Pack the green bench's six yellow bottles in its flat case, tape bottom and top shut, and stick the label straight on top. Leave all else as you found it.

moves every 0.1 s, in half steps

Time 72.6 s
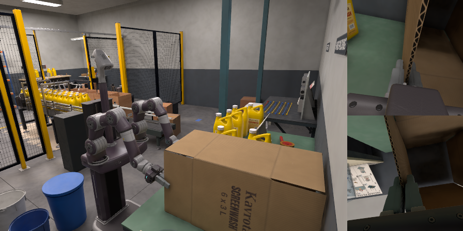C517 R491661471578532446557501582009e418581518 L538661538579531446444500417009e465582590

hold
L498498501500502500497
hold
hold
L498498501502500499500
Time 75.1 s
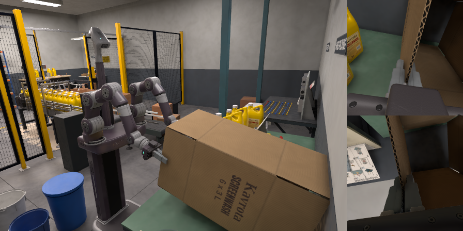C517 R489625472577532446558500582008e417545518 L537624539578532447444500417008e464547591

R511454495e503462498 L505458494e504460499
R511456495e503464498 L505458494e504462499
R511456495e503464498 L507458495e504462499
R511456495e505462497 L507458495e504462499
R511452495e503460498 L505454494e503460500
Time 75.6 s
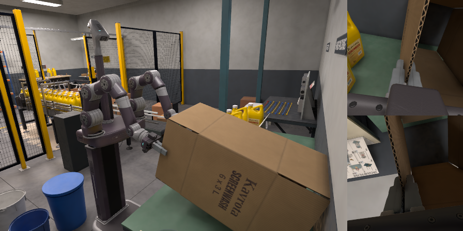C517 R489614471577532446558500582008e417534518 L537614539578532447444500417008e464536591

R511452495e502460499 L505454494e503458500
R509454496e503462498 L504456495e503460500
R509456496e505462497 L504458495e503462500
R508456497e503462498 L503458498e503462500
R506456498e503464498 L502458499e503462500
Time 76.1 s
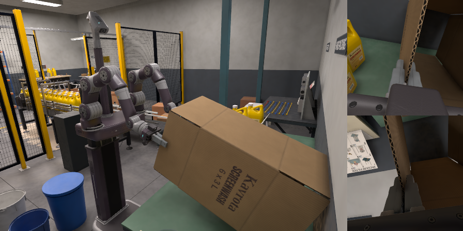C517 R490603471577532446558500582008e417523518 L537603538578532447444500417008e464525591

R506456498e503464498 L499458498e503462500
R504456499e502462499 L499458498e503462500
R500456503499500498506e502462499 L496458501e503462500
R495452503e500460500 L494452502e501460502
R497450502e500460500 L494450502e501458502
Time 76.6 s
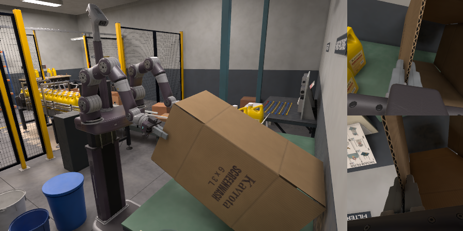C517 R491592471577532445558500582008e417513518 L538592538578532447444500417008e464514591

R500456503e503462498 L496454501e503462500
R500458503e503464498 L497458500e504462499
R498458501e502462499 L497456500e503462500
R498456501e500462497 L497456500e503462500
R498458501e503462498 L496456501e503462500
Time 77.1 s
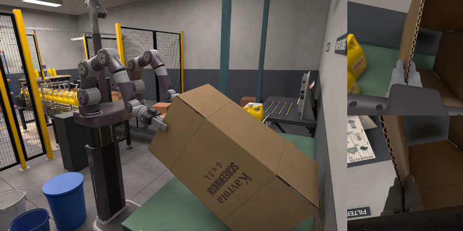C517 R491581471577532445558500582008e417502518 L538581538578532447444500417008e464503591

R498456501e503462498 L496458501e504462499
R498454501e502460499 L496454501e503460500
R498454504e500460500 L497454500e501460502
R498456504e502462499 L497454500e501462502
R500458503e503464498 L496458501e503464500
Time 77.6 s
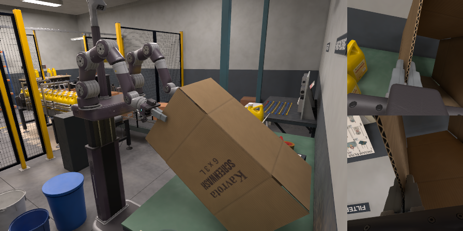C517 R491571471577532445558500582008e417491518 L538571538578532447444500417008e464493591

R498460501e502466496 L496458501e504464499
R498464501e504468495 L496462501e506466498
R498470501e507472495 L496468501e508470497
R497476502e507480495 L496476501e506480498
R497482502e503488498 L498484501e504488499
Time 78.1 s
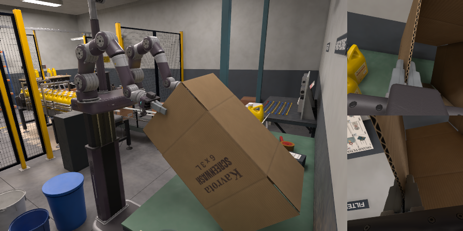C517 R491563471577532446557500582008e418483518 L538563538578532447444500417008e465484590

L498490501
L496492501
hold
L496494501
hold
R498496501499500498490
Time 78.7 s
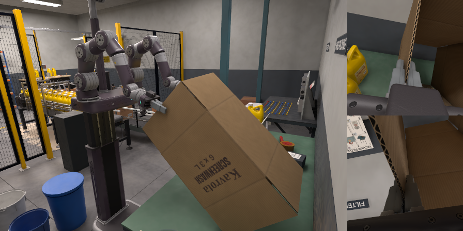C517 R491562471577532445558500582008e418482518 L538562538578532447444500417008e465483590

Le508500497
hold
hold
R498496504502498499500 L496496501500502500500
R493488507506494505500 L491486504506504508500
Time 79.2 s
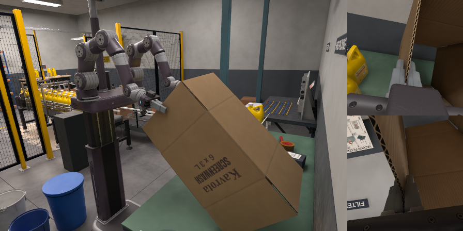C517 R491562471578532446557500582007e418481518 L538562538578532447444500417008e465483590

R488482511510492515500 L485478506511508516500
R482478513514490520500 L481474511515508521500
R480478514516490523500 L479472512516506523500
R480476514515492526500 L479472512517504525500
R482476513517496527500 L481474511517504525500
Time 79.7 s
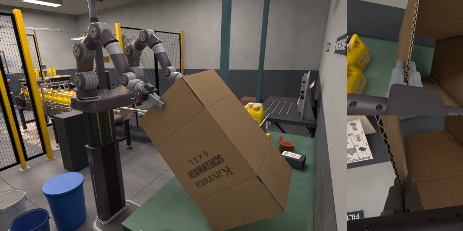C517 R487556473574550455553499585008e409472521 L534556541570550449441500419009e458473596

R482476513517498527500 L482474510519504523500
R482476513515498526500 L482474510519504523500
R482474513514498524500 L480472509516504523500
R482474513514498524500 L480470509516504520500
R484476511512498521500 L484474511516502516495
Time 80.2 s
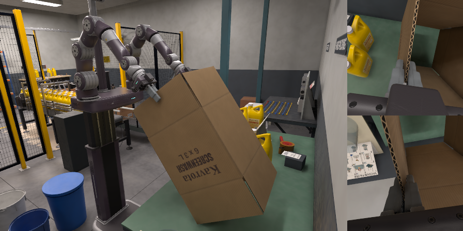C517 R483550476561571463552499585008e402464524 L531550544557571458441500419009e453465600

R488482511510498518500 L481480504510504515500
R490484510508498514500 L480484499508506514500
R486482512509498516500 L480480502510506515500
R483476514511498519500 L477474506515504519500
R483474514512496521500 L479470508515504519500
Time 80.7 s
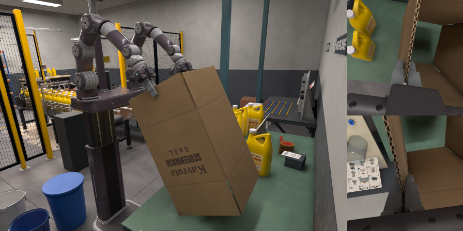C517 R479545478547584472553499585008e400462526 L527545546544584468442499419008e452461601

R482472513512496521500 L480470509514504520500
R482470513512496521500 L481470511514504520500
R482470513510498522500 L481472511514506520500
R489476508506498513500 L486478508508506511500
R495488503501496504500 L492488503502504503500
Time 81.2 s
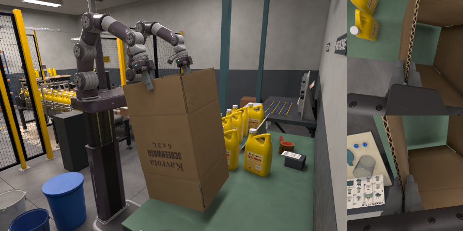C517 R475539481529594483553499585008e402461525 L523539549527594480441499419008e454461600

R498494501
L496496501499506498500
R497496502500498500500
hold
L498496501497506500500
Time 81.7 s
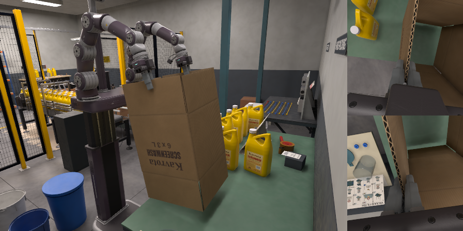C517 R475539481529594482553499585008e402461525 L523539549527594480441500419008e454461600

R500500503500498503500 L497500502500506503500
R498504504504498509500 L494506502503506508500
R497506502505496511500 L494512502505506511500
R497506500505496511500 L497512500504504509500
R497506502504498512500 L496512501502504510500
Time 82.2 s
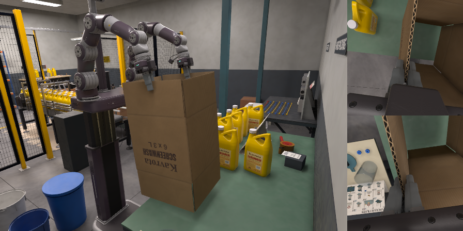C517 R475540481521597487553500585008e405463523 L522541549519597483441498420008e457462598

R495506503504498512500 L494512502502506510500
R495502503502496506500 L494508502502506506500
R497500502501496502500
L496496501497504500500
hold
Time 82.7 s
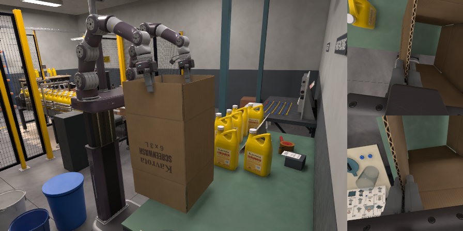C517 R474542481516598489553501585008e408464521 L522544549514598486440497420008e460464596

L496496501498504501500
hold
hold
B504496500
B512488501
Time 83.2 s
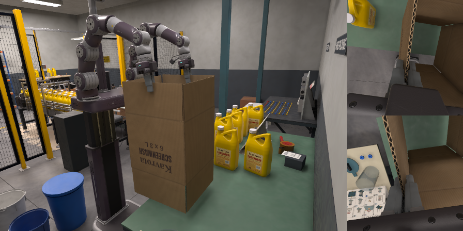C517 R474541481516598489553501585008e408464521 L522544549514598485440496420008e460464595

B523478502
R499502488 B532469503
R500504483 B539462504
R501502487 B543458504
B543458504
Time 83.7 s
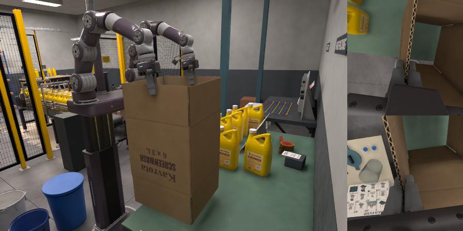C517 R480542458516598489552501585008e414464498 L527544527514598486441497419008e465464573

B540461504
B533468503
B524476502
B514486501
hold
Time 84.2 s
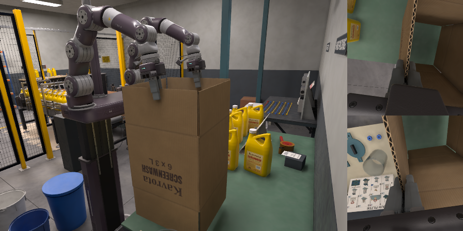C517 R485542437516598490551501586008e418463478 L531544506514598486442497419008e468463553

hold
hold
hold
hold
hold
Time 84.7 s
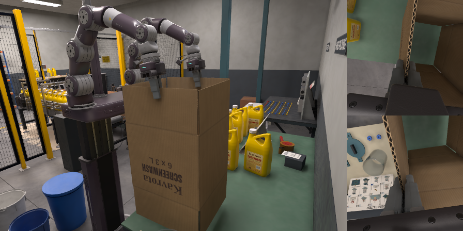C517 R485541439516598489551501586008e418464477 L531543508514598486442496418008e469464553

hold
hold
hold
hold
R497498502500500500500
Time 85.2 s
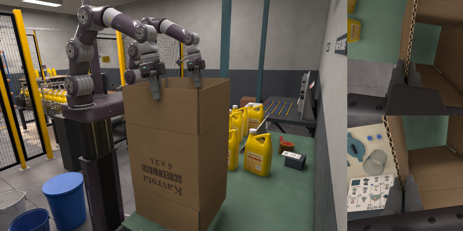C517 R485541438516598489551501586008e418464477 L531543508514598486442497419008e468464553

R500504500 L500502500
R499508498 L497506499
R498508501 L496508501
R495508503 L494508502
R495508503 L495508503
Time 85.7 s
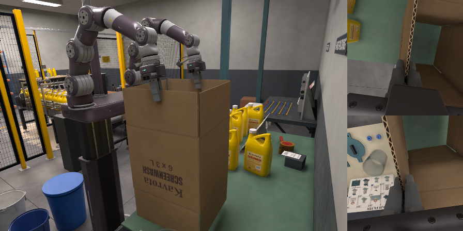C517 R485544438516598489552501586008e419464477 L532546507514598486442496419008e469464553

R497508502 L497508502
R497510502501496502500 L497508502
R497510502 L497508499
R497510502 L497508499
R497508502 L496508501
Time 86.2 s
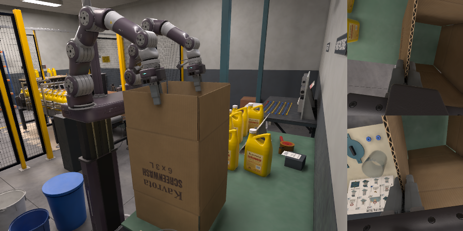C517 R485547438516598489552501586008e420465476 L532549507514598486442496419008e470465552

R497508502 L496506501
R497508502 L497506502
R497510502 L497508502
R497510502 L496508501
R497508502 L496508501
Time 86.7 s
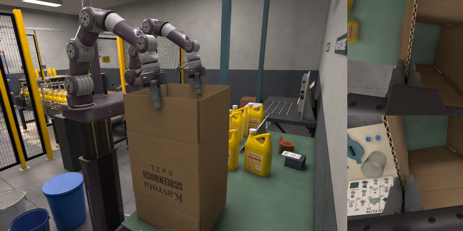C517 R485550438516598490552501586008e420466476 L532552507514598486442496419008e471466551

R497506502
L497500502
R497496502 L496494501
hold
hold
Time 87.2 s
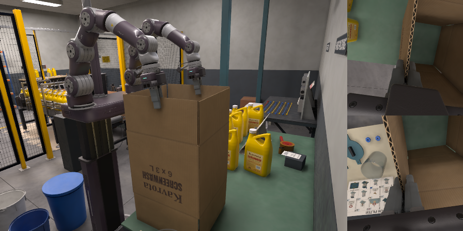C517 R485550438515598490551501586008e421466476 L531553507514598486442496419008e471466551

hold
hold
L497496502
R498498504500498500522 L498498501500500500521
hold
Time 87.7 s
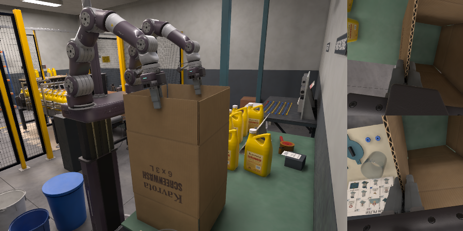C517 R485550438516598490552501586019e420466476 L532553507514598486443497418009e471466551

L496498501
hold
R493500493501502494500 L501498509494500499500
R484502477506504484500 L511498527486498497500
R474504464509506477500 L516496542478496496500
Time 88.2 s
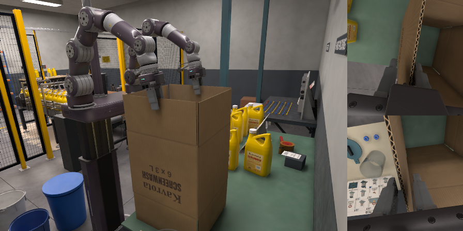C517 R484551436520598491552497585030e419465475 L533553509515597482443493418029e471465553

R471502459511506473500 L518494548473496496500
R470502458511506473500 L519492550473496496500
R471500457508506473500 L522492550475494495500
R479484468501506480500 L514480536486496493500
R497454495486504497500 L499452506507498488500
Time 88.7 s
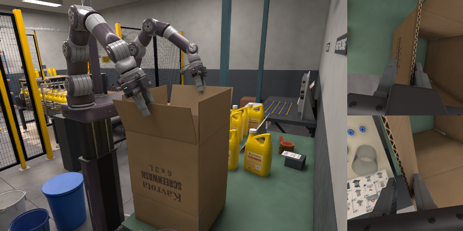C517 R478551426541591497553479582031e411464470 L538551521520591462446478419030e469463563

R511430519474502512500 L483426482522500483500
R516418531471500517500 L477416472528500481500
R513430527477500516500 L480432477523498484500
R507460514487502509500 L491462487513498491500
hold
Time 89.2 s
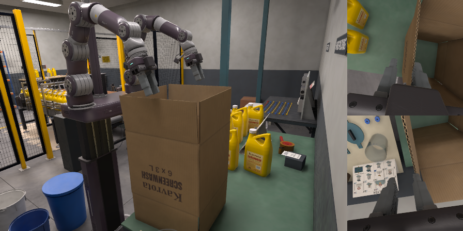C517 R481535431532593479555500583030e408460480 L534535516532592479445500417029e459459561

L501500497
hold
hold
hold
R494498506 L493496504
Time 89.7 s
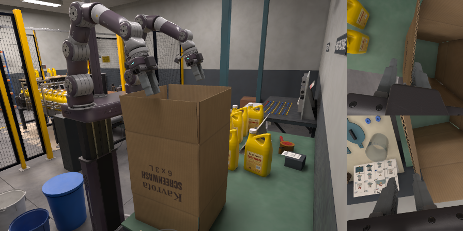C517 R481535431531593479556500583030e409460480 L534535515532593479445500417029e459459561

R494498506
L497498502
hold
hold
R463484496499506498470 L484482542499492498470
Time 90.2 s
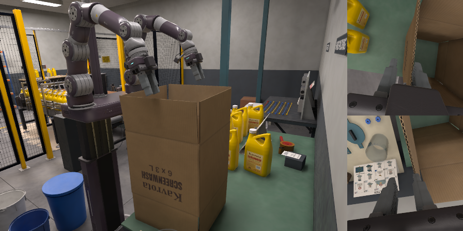C517 R481535431531593479555500583030e408460480 L534535516532593479445500417029e459459561

R427470491498512497500 L472464581497482495500
R406462493497516495500 L458458603496478493500
R401464496495518496500 L451464603497476492500e420480546
R404474497495518496500 L448480599497474492500
R408488499496520498500 L452494590498476494500
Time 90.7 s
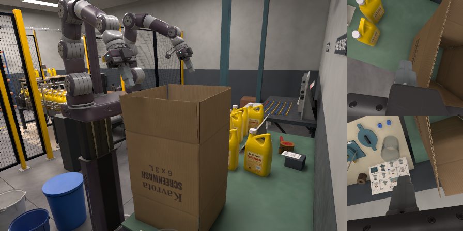C517 R459528429532590472566500575000e392454489 L524527539541589483461500408000e440454573

R410498502496520498500 L470502556501484497500
R415500506496518498500 L490500521
R446500505497512499500
R479500502e489502512 Le504490499
hold
